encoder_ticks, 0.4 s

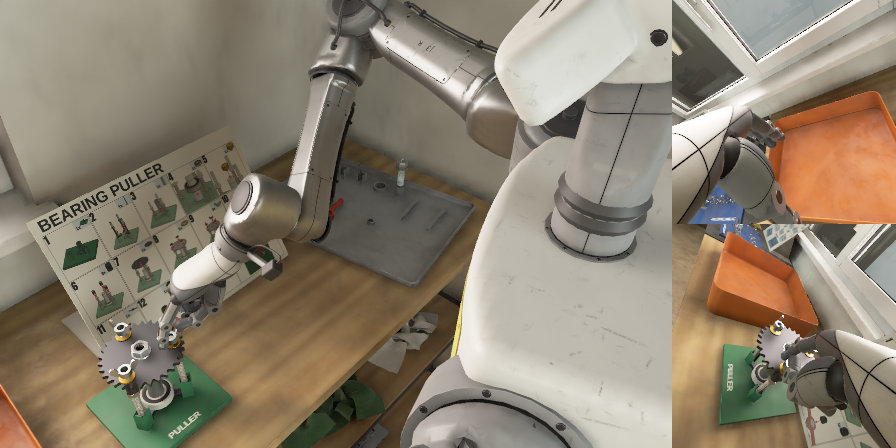R joints 90 53 -118 130 19 -43 94, 523 -56 156, 0 0 -100, 77 63 0, 0, tips 27 86 102, 32 116 132, 5 43 70, -11 41 63. L joints 35 63 -12 127 54 -100 51, 596 376 341, 0 0 -100, -99 -11 0, 104, tips 9 10 133, 25 -112 135, 6 -113 135, -11 -113 131. Torso joints 780. Base. Camera 88 409 854, 33 -70 -63, -91 -42 0
3073,2652,710,3526,2268,1558,3118,0,27,86,102,32,116,132,5,43,70,-11,41,63,2444,2761,1911,3490,2658,913,2632,104,9,10,133,25,-112,135,6,-113,135,-11,-113,131,780,0,0,2048

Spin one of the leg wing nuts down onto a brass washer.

3065,2712,690,3536,2240,1595,3097,0,28,86,102,31,120,130,5,43,69,-11,41,63,2442,2761,1911,3491,2658,914,2633,104,9,10,133,25,-112,135,6,-113,135,-11,-113,131,781,0,0,2048
